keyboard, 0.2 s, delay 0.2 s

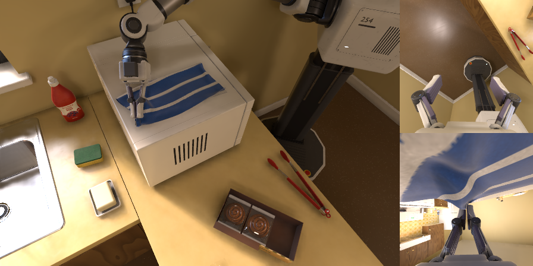R -150 530 409, 4 62 -79, 100 -9 -2, 2. L 766 444 274, 0 100 0, -96 0 27, 96. Camera 844, 3 84 55, 100 -4 0

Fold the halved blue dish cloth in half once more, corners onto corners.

R> d1 r1
